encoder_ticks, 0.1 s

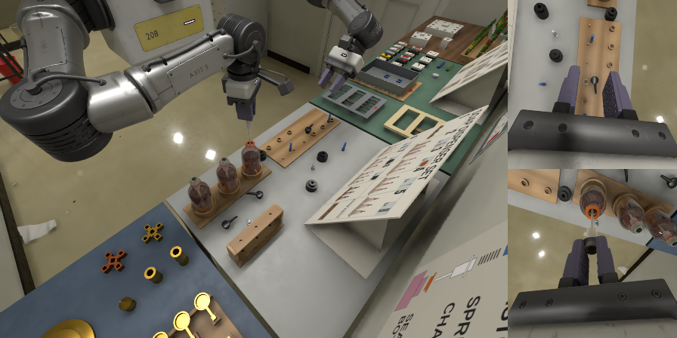R joints 83 23 -86 114 84 -94 60, 425 -26 246, 0 0 -100, 50 -87 0, 14. L joints 58 65 -67 105 117 -65 113, 470 270 206, -5 -70 -71, -100 7 0, 32. Torso joints 383. Base. Camera 789 -329 608, -47 41 -78, 69 73 -3
2990,2309,1075,3341,3008,978,2734,14,2705,2792,1287,3238,3374,1309,3329,32,383,0,0,2048

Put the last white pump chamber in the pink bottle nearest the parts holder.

2953,2310,1049,3336,2961,1003,2729,10,2705,2792,1287,3238,3374,1309,3329,32,383,0,0,2048
